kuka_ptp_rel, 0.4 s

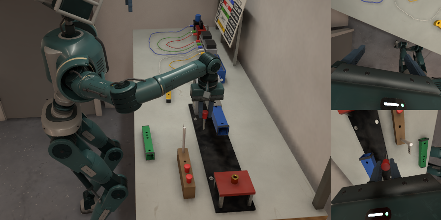R joints 123 62 -113 81 -77 98 -65, 477 -428 223, 0 0 -100, -99 15 0, 22. L joints 9 129 0 93 130 -98 3, 334 471 345, 0 0 -100, 0 -100 0, 110. Torso joints 379. Base. Camera 107 -1349 943, 19 79 -58, 97 -23 0

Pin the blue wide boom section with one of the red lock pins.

R: PTP_REL {A1 -3.04, A2 -15.48, A3 3.63, A4 -12.35, A5 4.17, A6 1.28, A7 3.31}
R: GRIP(11.9)
